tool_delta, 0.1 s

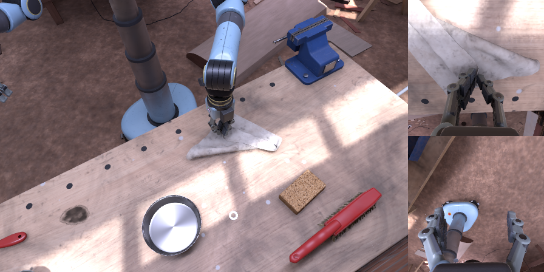R -752 646 602, 0 100 0, -96 0 28, 104. L -16 722 470, -4 100 -2, -89 -4 -45, 3. Camera 1626, -8 85 53, 100 9 0

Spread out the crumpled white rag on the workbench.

R500500500 L503497480504500496502
